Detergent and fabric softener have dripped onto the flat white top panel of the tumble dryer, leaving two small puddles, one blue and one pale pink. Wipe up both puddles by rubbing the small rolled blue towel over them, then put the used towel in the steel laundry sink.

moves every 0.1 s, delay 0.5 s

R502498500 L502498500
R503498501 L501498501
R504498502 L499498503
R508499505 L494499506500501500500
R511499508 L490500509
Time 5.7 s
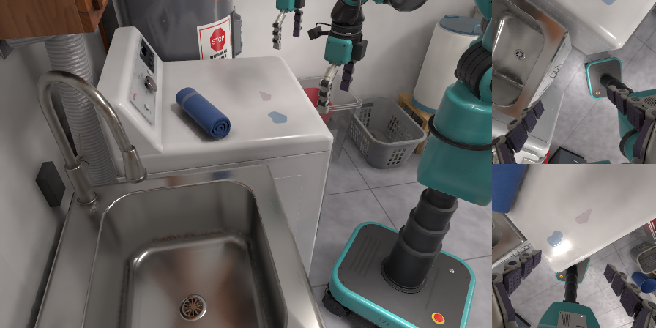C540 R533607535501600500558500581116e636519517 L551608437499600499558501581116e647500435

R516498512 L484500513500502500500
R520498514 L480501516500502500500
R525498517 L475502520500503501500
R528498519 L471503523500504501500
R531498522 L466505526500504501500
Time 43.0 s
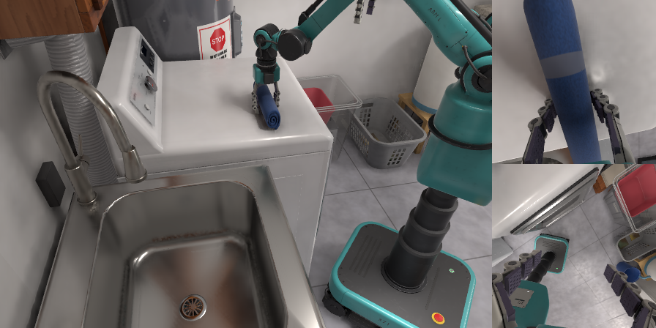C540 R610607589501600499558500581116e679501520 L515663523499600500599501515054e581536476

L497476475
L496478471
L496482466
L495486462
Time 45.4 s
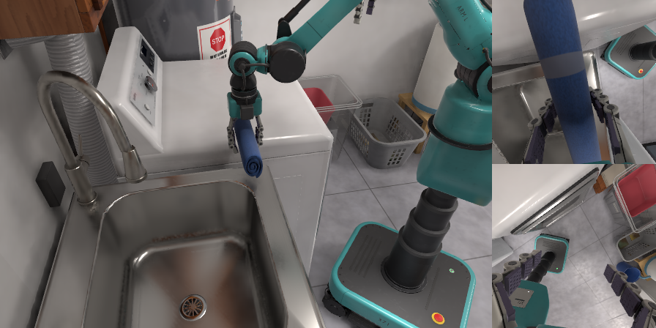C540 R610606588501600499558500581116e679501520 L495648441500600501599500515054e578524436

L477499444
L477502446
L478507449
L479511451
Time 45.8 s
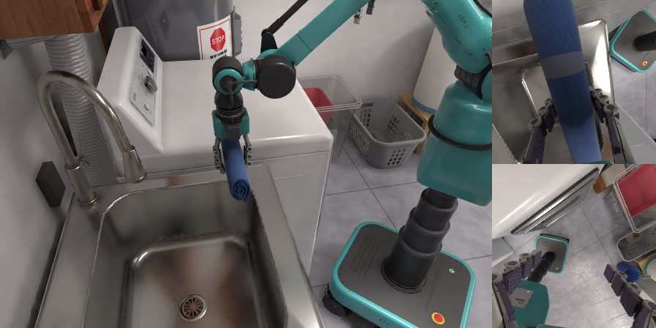C540 R610606588501600500558500581116e679501520 L487648421500600501599500515054e573530427

L481516455
L483519459
L485521464
L487522468
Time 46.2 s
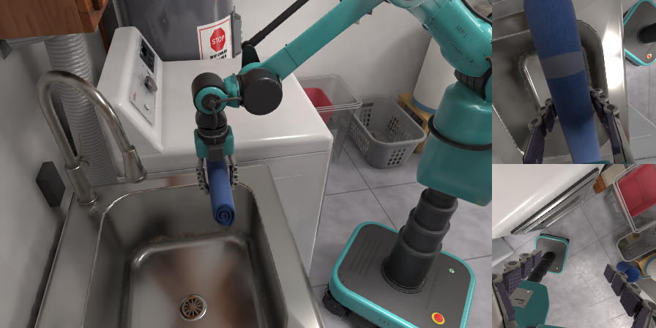C540 R610606588501600500558500581116e679501520 L478649403500600501599500515054e568538419

L489523473
L491523478
L494522484
L496521488
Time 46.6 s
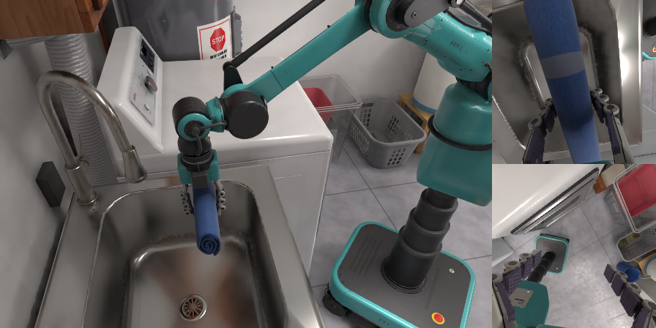C540 R610606588501600500558500581116e679501520 L471655388500600501599500515054e563549413

L499518493
L500516497
L501511499
L502507500
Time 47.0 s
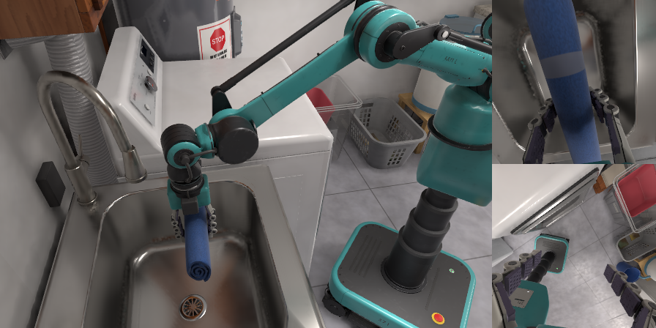C540 R610606588501600500558500581116e679501520 L467663379499600500599500515054e560560409

hold
hold
hold
hold
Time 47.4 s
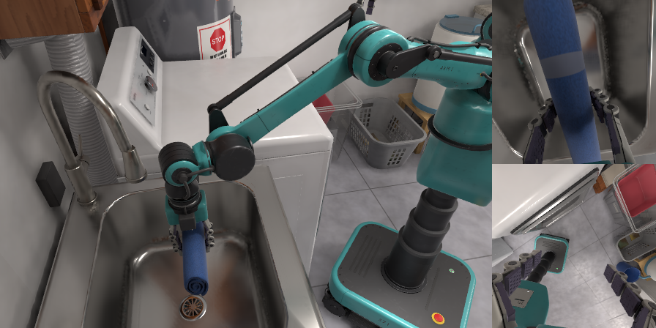C540 R610606588501600500558500581116e679501520 L466670377499600500599501515054e558566408

L501498501
hold
R502501500 L501500501
R502506500e498507501 L501503500e499511500
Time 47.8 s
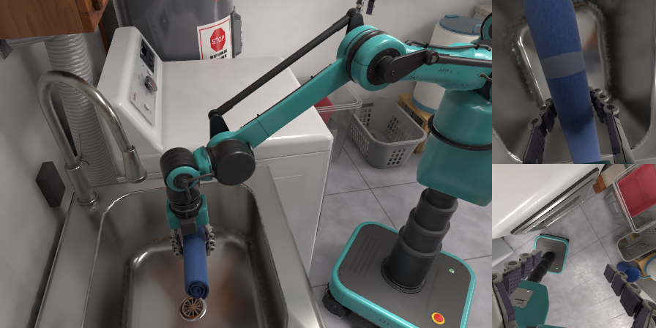C540 R610606588501600500558500581116e679501520 L466672377499600500599501515054e558567407

R502512501e498514501 L502509500e499517500
R502518501e499521501 L502516500e499523500
R502523501e498525501 L502522500e499528500
R502529500e497527503 L501527500e498533500
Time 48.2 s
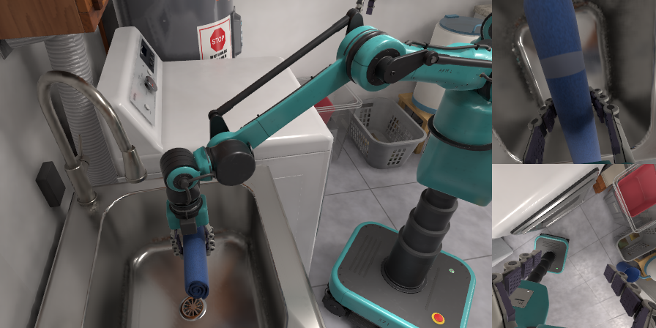C540 R610606588501600500558500581116e679501520 L466672377499600500599501515054e558567407

R502533500e496529504 L501531500e498536500
R501531500e496529503 L501529501e498535500
R501530500e497529502 L501528501e499534500
R502528500e498529502 L502526501e499532500
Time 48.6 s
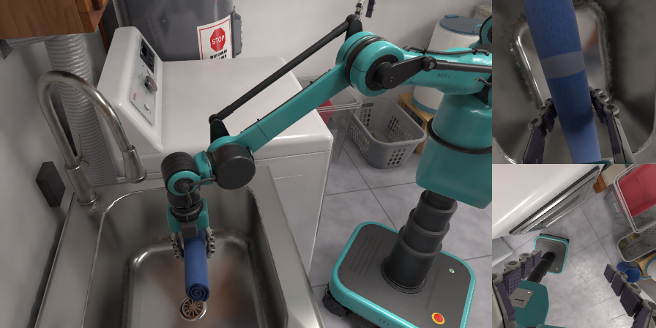C540 R610611588501600500558500581116e678506520 L466677377499600500599501515054e558572407

R502528500e498529502 L502526500e499532500
R502526501e499529501 L502524500e499531500
R502526501e499529501 L501525500e499532500
R502527501e498529501 L501525500e499532500
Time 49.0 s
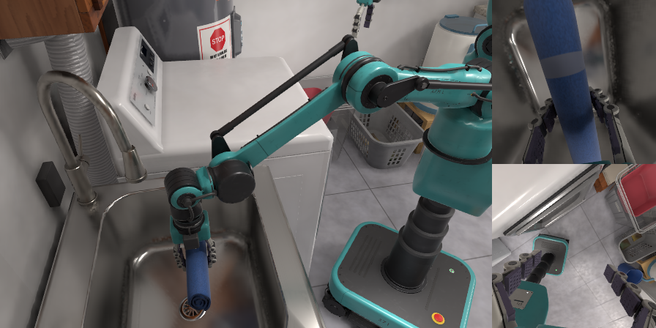C540 R610622588501600500558500581116e678516521 L466687377499600500599501515054e558583407

R502527500e499528501 L501525501e499532500
R501527500e498528501 L501525501e499531500
R501526500e498528501 L502524501e499530500
R501526500e499529501 L502524500e499531500
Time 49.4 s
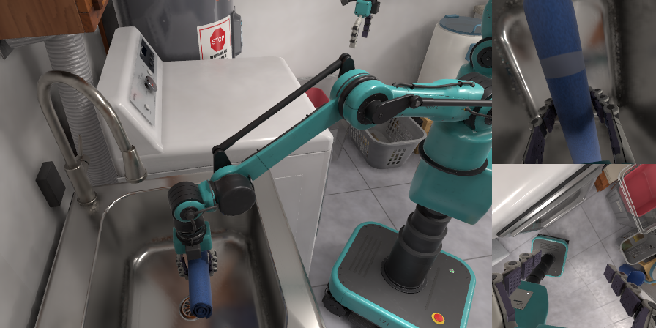C540 R610631588501600500558500581116e678525521 L466696377499600500599501515054e558592407

R502528500e499530501 L502526500e499533500
R502529500e498530501 L501527500e499534500
R502528501e498529502 L501527500e499534500
R502527501e498529502 L501526500e499532500
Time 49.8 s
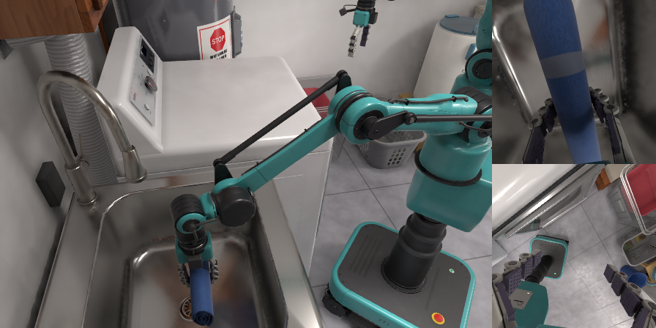C540 R610640588501600500558500581116e678534521 L466706377499600500599501515054e558601407

R502526501e499528501 L501524500e499531500
R502526500e499528501 L501524500e499530500
R501526500e498527501 L501523500e499530500
R501525500e499527501 L501523501e499529500
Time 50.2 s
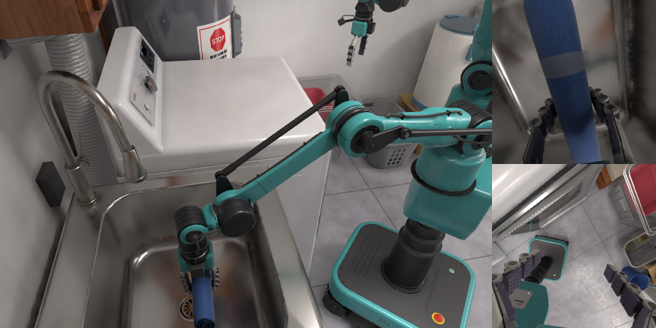C540 R610649588501600500558500581116e678544521 L466715377499600500599501515054e558611407

R501521500e500527500 L501520501e500527500
R502516500e501524499 L501515501e500523501
R502510500 L502508500
hold
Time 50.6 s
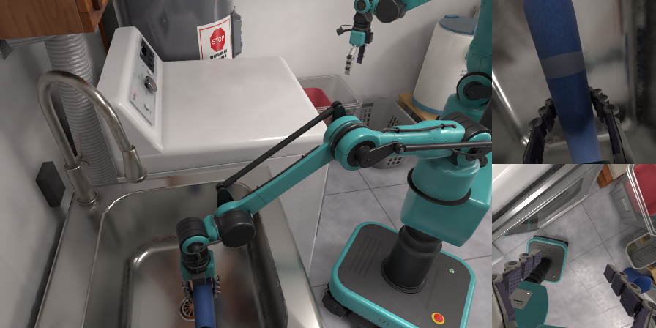C540 R610658588501600500558500581116e678553521 L466724377499600500599501515054e558620407

hold
L501498500
hold
hold
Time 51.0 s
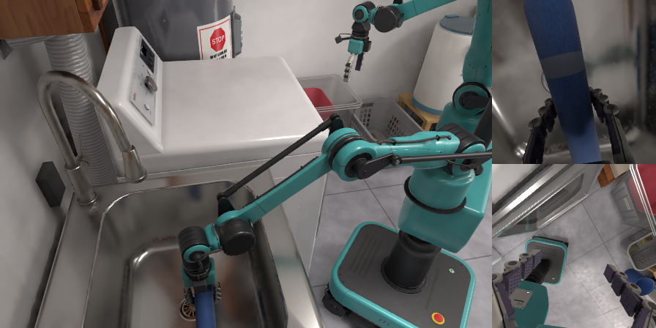C540 R610665588501600500558500581116e679560520 L466731377499600500599501515054e558626408

hold
L501498501
L501501500
L501503500
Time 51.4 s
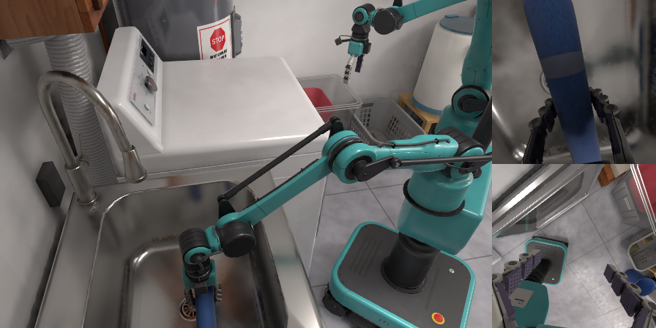C540 R610666588501600500558500581116e678561521 L466732377499600500599501515054e558627407

L501504500
L501504500
L501504501
L501505501
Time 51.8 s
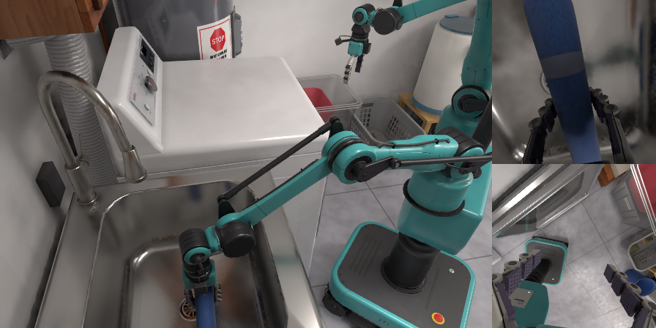C540 R610666588501600500558500581116e678561521 L466732377499600500599501515054e558627407

L501505500
L501505500
L501505500
L502504500
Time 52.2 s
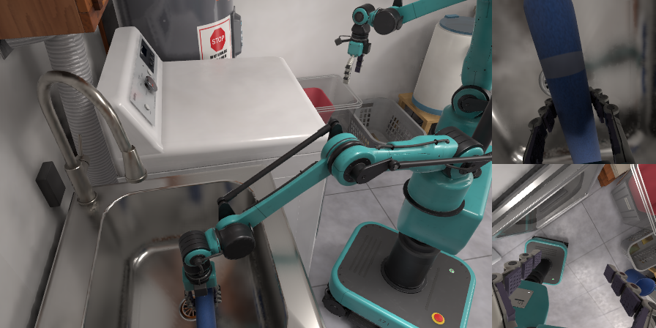C540 R610666588501600500558500581116e678561521 L466734377499600500599501515054e558629407

L502504500
L501504500
L501505500
L501505500
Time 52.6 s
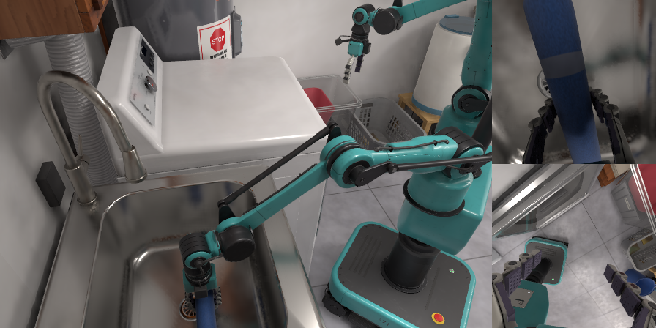C540 R610666588501600500558500581116e678561521 L466737377499600500599501515054e557631407

L501505500
L501505500
L501505500
L502505501
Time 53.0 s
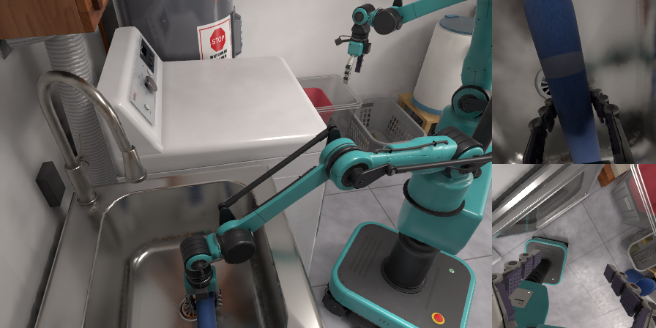C540 R610666588501600500558500581116e678561521 L466739377499600500599501515054e557633407

L501505501
L501497500
hold
hold
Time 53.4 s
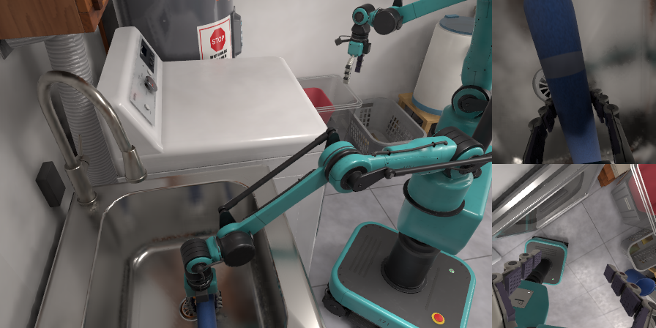C540 R610666588501600500558500581116e678561521 L466742377499600500599501515054e557635407

hold
hold
hold
L501498501500500500525
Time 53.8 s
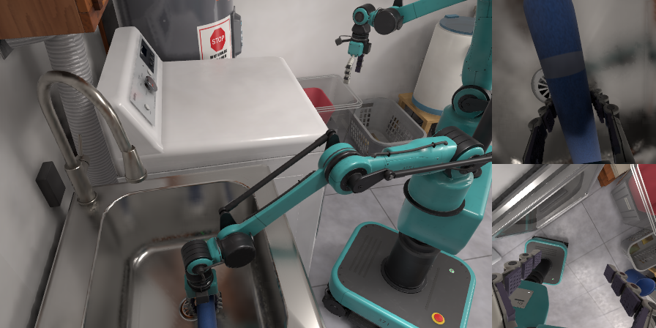C540 R610666588501600500558500581116e678561521 L466743377499600500599501515054e557635407

hold
hold
hold
L501498500500500500518
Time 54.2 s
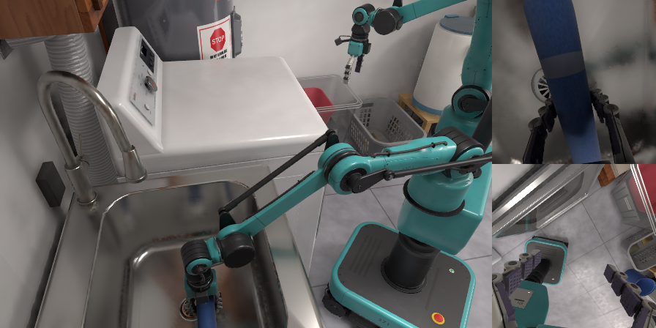C540 R610666588501600500558500581116e678561521 L466743377499600500599501515054e557635407

hold
hold
hold
L501497500500500500517
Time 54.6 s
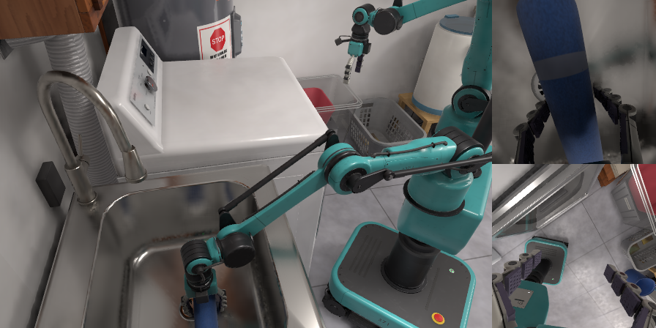C540 R610666588501600500558500581116e678561521 L466743377499600500599501515081e557635407

hold
hold
hold
hold
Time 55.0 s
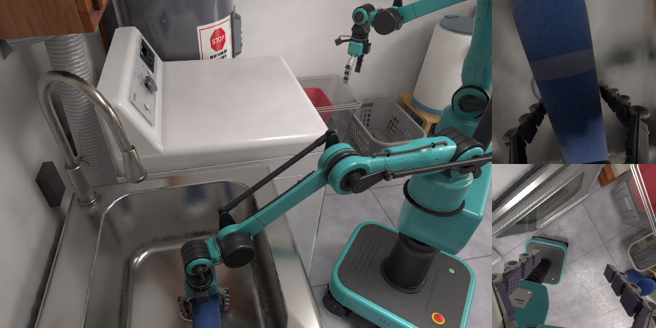C540 R610666588501600500558500581116e678561521 L466743377499600500599501515099e557635407

L501496501
L501493501
L502487501
L502481500
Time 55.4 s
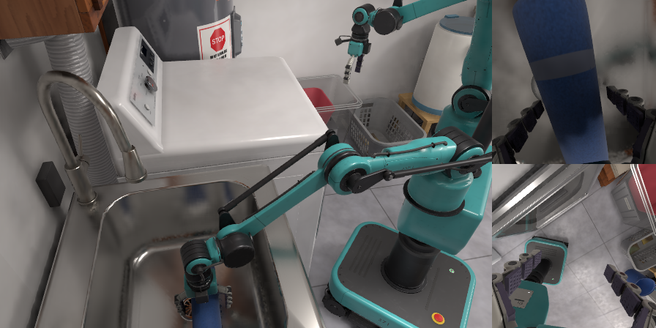C540 R610666588501600500558500581116e678561521 L466743377500600500599500515116e557635407

L501474500
L501468500
L501462500
L501457500
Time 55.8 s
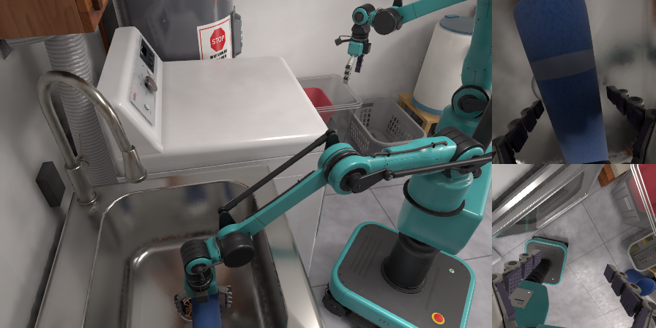C540 R610666588501600500558500581116e678561521 L466742377500600500599500515116e557634407

L501452500
L501449500
L502446500
L502443500
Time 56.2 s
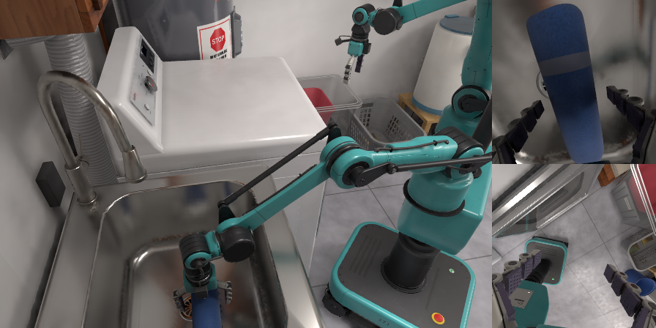C540 R610666588501600500558500581116e678561521 L466734377500600500599500515116e558628407

L502441500
L502440500
L503440501
L505440503
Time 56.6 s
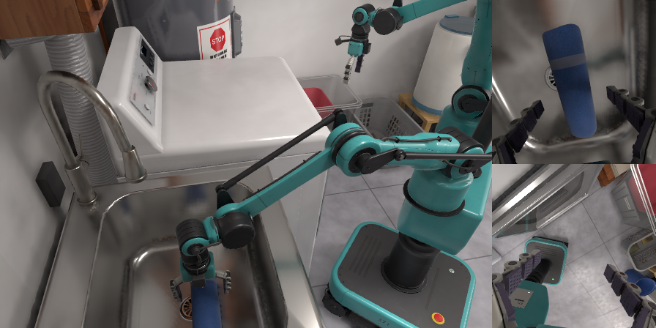C540 R610666588501600500558500581116e678561521 L466719377500600500599500515116e561618408

L509440504
L513441506
L518443507
L521445508
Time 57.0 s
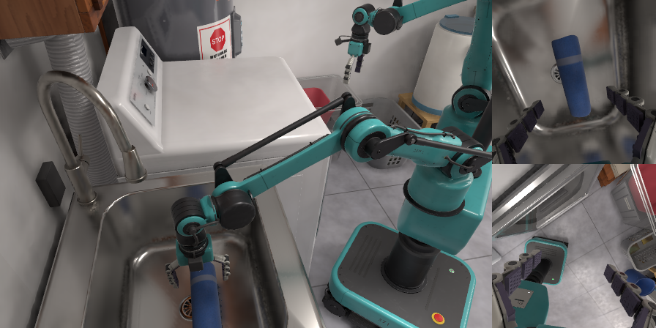C540 R610666588501600500558500581116e678561521 L466701377500600500599500515116e564609409

L524448509
L525451509
L525456509
L525460508
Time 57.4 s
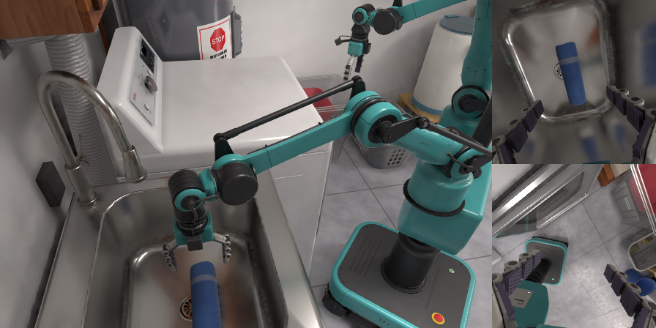C540 R610666588501600500558500581116e678561521 L469682378500600500599500515116e570599411

L523466507
L520471507
L516478505
L511484504
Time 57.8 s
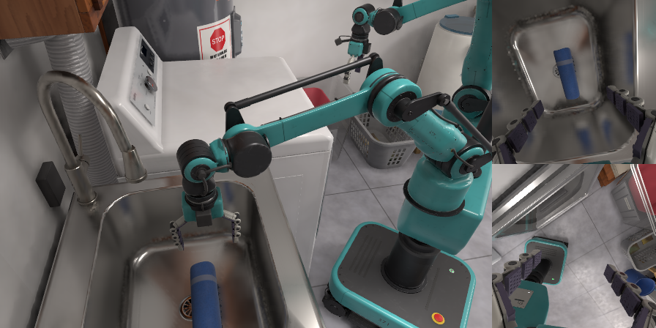C540 R610666588501600500558500581116e678561521 L476666380499600500599501515116e578587414

L507490503
hold
L503497501
hold
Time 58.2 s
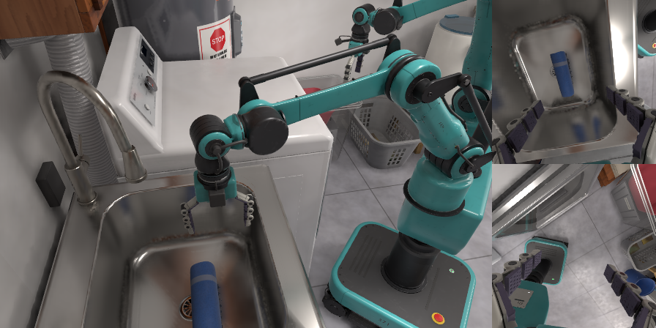C540 R610666588501600500558500581116e678561521 L483655383499600500599501515116e585581416

hold
hold
L501498500
hold
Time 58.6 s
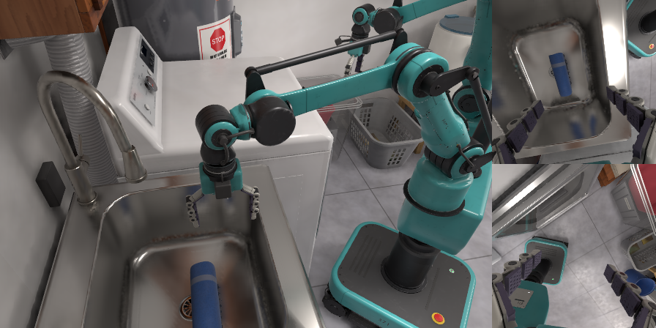C540 R610666588501600500558500581116e678561521 L485653383499600500599501515116e586579417

L501498501
hold
L502497502
hold
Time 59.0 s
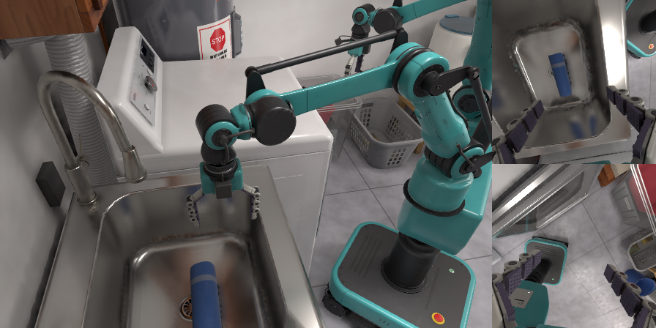C540 R610666588501600500558500581116e678561521 L485653383500600500599500515116e586579417

hold
hold
hold
hold
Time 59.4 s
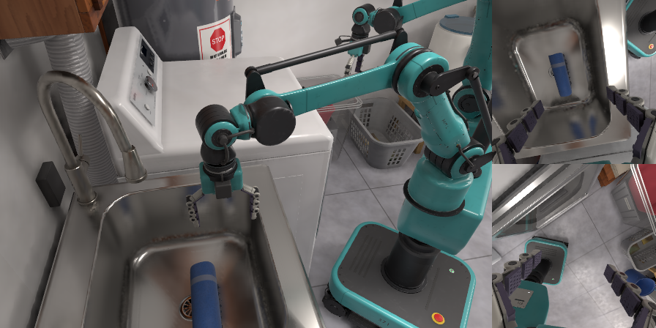C540 R610666588501600500558500581116e678561521 L485653384500600500599500515116e586579417

hold
hold
hold
hold
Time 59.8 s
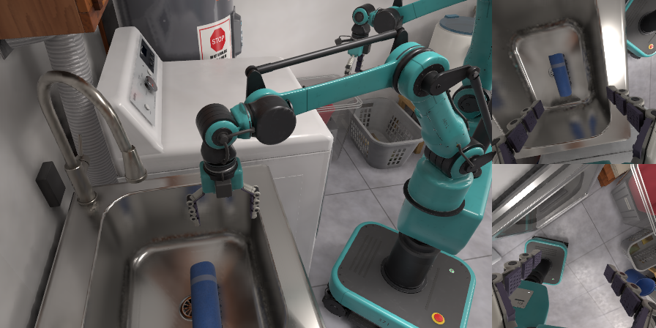C540 R610666588501600500558500581116e678561521 L485653384500600500599500515116e586579417

hold
hold
hold
hold
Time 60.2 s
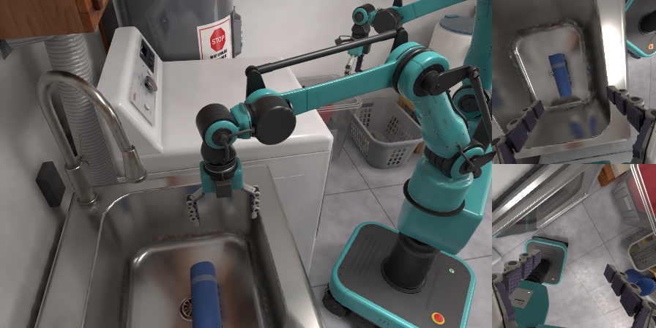C540 R610666588501600500558500581116e678561521 L485653384500600500599500515116e586579417

hold
hold
hold
hold
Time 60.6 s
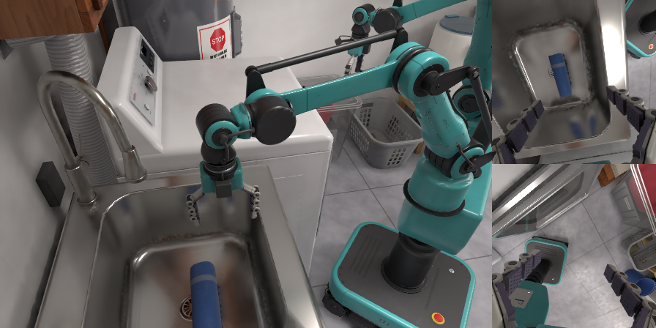C540 R610666588501600500558500581116e678561521 L485653384500600500599500515116e586579417

hold
hold
hold
